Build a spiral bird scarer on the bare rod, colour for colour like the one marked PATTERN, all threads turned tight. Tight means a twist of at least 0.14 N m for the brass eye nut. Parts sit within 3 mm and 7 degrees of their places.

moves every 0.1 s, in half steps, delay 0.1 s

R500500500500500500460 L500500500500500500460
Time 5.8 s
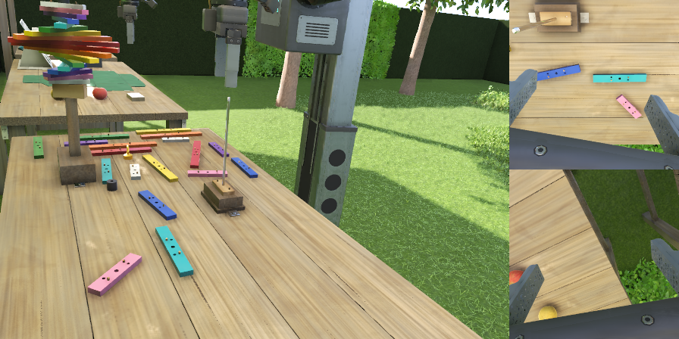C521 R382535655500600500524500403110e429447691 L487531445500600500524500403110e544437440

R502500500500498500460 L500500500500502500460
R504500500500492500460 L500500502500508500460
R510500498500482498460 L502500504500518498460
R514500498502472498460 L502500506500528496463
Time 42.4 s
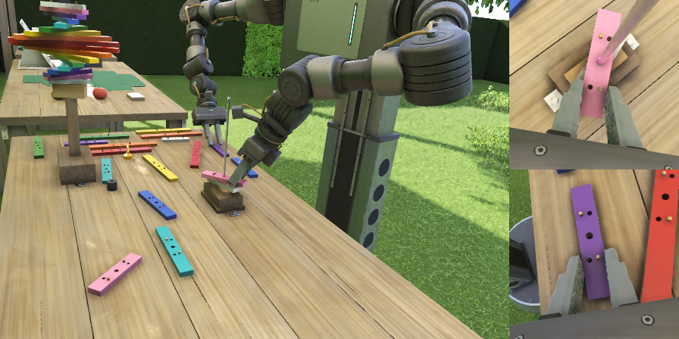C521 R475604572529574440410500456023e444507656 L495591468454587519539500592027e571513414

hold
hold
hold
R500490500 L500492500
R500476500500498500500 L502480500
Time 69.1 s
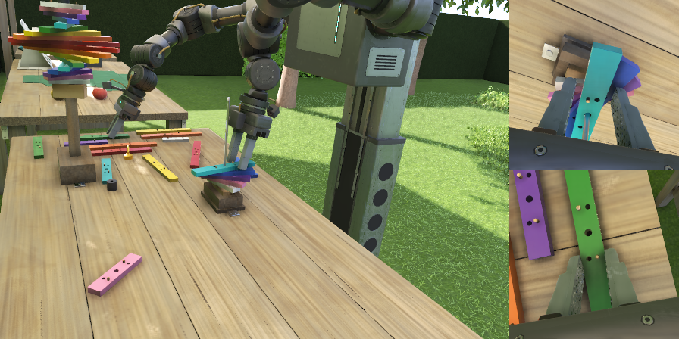C521 R386605575455587478455500589023e441512639 L495584476481597485560500420042e512481438

hold
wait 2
R500492500 L502490500
R502480500 L504480502500498500500
R502460498 L514472506502490496500
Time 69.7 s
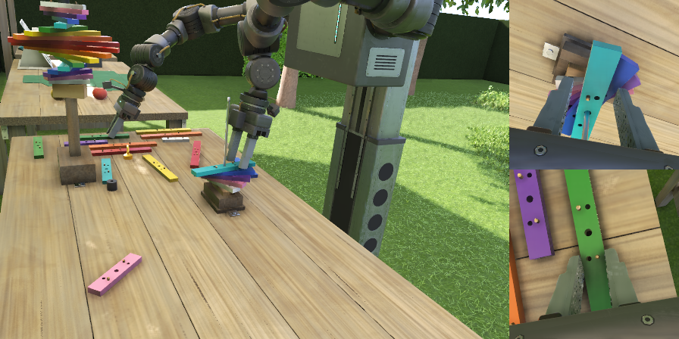C521 R386603575455587478455500589023e441512640 L495583476481597485560500420042e512479438

R504442496500498500500 L528470512506478494500e500466510
R514424486500494500500 L550470508510460490500
R528410474500490500500e496450510 L566472498514446488500
R546402456500488500500e492440500 L570476476518438486500
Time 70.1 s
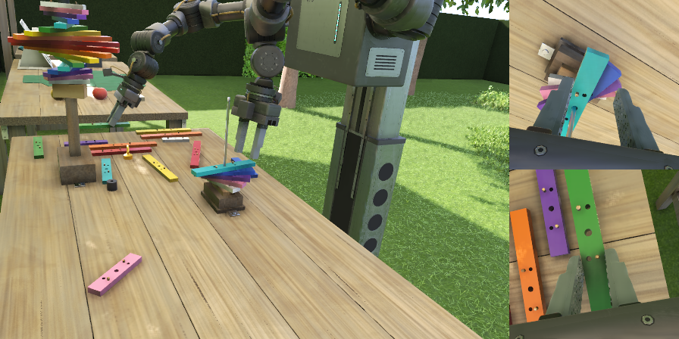C521 R389589572456586476452500588023e440504642 L504577478490599488578500438042e514473437

R562400440500488500500e490446484 L564480458522436488500
R576408428502488500500e484450470 L558484442524434490500
R582412422502486498500e482454456 L554484434524432492500
R586420418500486498500e484450442 L552488432524432494500
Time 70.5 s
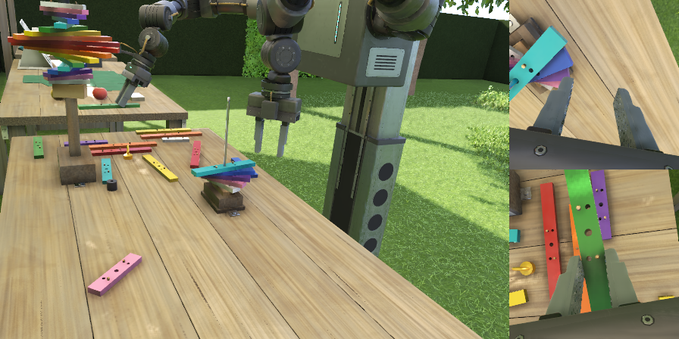C521 R403571559458586472445500583023e438494638 L516573467500600501598500479042e534471418

R588426416500486500500 L554492432524434498500
R592434414500486500500 L554494434524434502500e676536423
R594436411500486500500e491444404 L558496432524434504500e692552437
R596442411500486498500e499426394 L560502434524434508500e698554461
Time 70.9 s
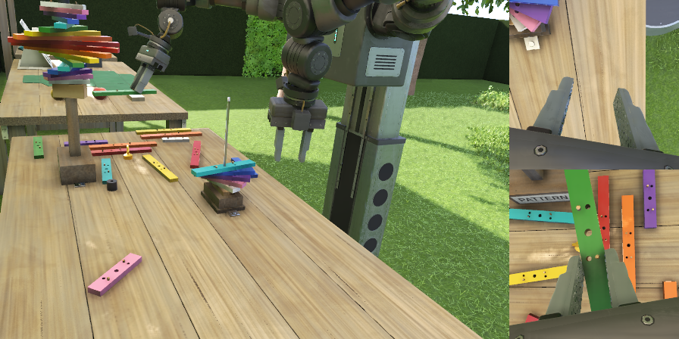C521 R421557543461586468437500578023e435484622 L526572454495598517597500525042e569478402

R598446411500486498500e509412386 L560504438524432510500
R598450411500486500500e521410380 L556508444520436512500
R600454411500486500500e529424378 L548510448518440512500
R600460411500486500500e541428378 L538516454514450512500
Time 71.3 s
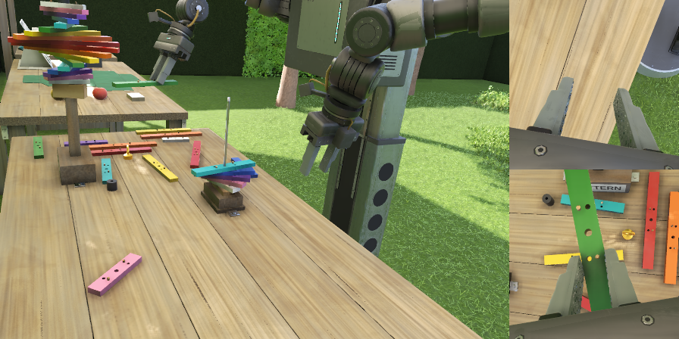C521 R440546524464586465430500571023e438466599 L538573442478594526576500565042e607488402

R598464411500486500500e549434382 L528516462510460510500
R598468409500486500500e555446386 L520514474506472508500
R600470407500486498500 L512510486504482504500
R600476409500488498500 L504506494500492502500
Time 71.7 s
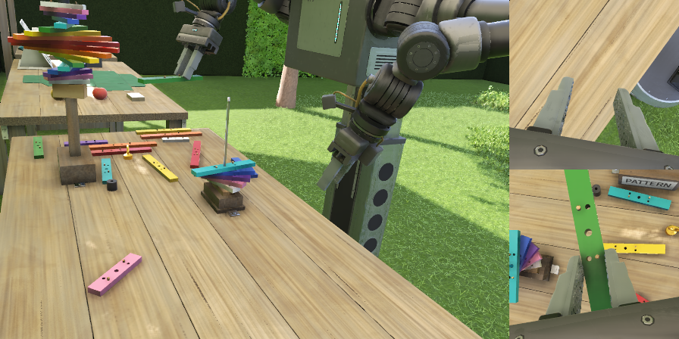C521 R461540505468587462423500564023e449456575 L542576436467591525560500580042e622494407

R598482409500488500500
R590490416500488500500
R582494424498488500500 L500498500500500500500
R566498438498490500500
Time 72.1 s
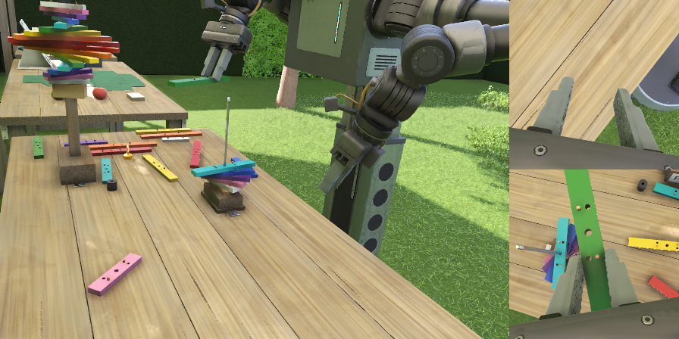C521 R479537488471587460419500558023e461454557 L542576436466591525559500580042e623494407

R552500454498492500500
R534500470
R522502480e520496482
R510502490500498500500
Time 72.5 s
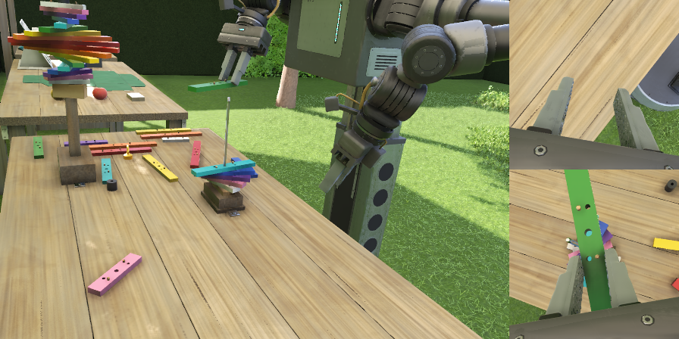C521 R487537481472586458417500555023e467454549 L542576436466591525559500580042e623494407

hold
hold
hold
hold
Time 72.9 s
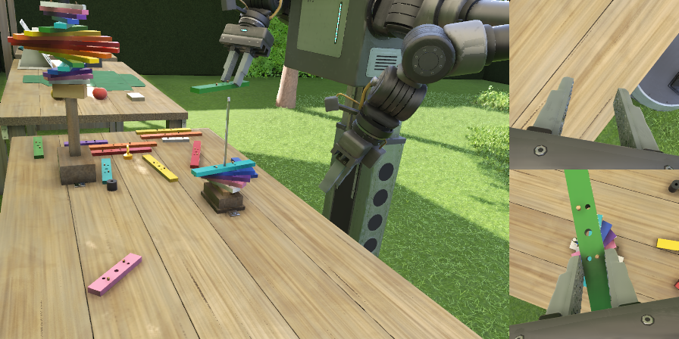C521 R488538480473586458416500554023e468454549 L542576436466591525559500580042e623494407

hold
R498498502
hold
hold
hold
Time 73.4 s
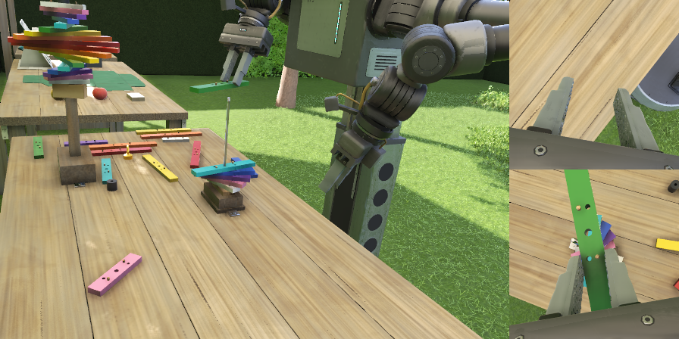C521 R487537480473587458416500554023e468454549 L542576436466591525559500580042e623494407

R516506490
R528510480
R526514482
R514516490
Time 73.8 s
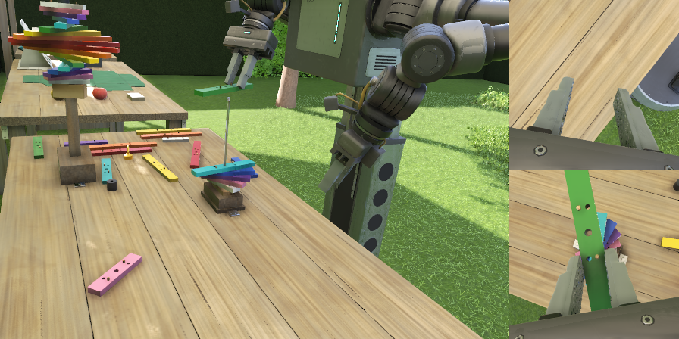C521 R491539478473587458416500554023e471455545 L542576436466591525559500580042e623494407

R504518498
R500524502
R498538502
R500556500
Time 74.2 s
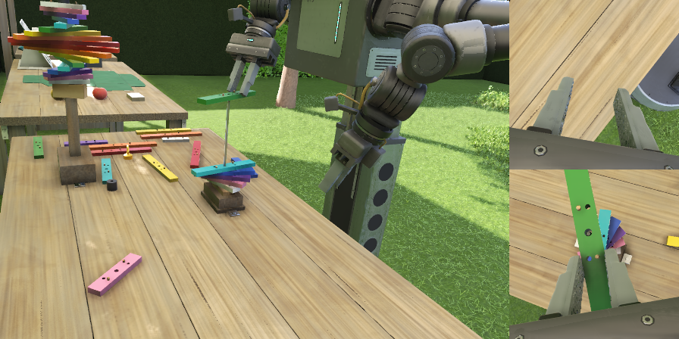C521 R492544477473587458416500555023e471459544 L542576436466591525559500580042e623494407

R500574500
R500586500
R500590502
R502592502
